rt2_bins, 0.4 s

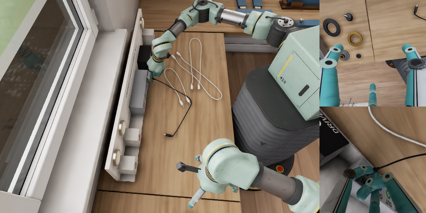R 579 -386 771, 24 -6 -97, -1 100 -7, 13, tips 0 -7 144, -18 -10 95, -6 14 149. L 561 242 991, 0 0 -100, 0 -100 0, 142, tips 0 82 147, 71 -41 147, -71 -41 147. Base. Camera 716 338 1690, -11 -50 -86, -96 29 -4

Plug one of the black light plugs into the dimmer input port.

0 130 127 128 128 128 121 255 128 128 128 128 128 128 128 128 128 128 128 128 128 128 128 0 128 128 128 128 128 128 128 128 128 128 128 128
